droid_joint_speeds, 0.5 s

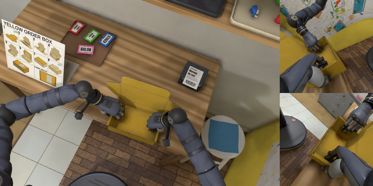R joints 57 36 -65 92 77 -80 -44, 504 -139 829, 2 -30 -95, -6 95 -30, 5, tips 16 37 123, 23 57 124, 5 58 123, -12 59 120, -27 59 108. L joints 49 41 -61 100 88 -60 -43, 482 78 845, 1 -11 -99, -7 99 -11, 22, tips 15 -30 123, 21 -67 125, 4 -68 125, -12 -67 122, -28 -67 109. Torso joints 676. Base. Camera 223 -83 1812, 40 9 -91, 38 -92 8

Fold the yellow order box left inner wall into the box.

[-0.02, 0.02, -0.03, 0.04, -0.03, -0.01, 0.02, 1.00, 0.000, 0.000, 0.000, 0.000, 0.000, 0.000, 0.000, 0.000, 0.000, 0.000, 0.000, 0.000, 0.000, 0.000, 0.000, -0.06, 0.04, 0.05, -0.01, 0.11, 0.04, -0.11, 0.98, 0.002, -0.014, -0.003, -0.001, 0.012, -0.002, 0.000, 0.008, -0.001, 0.000, 0.002, 0.000, 0.001, 0.005, 0.000, 0.000, 0.000, 0.000, 0.000]
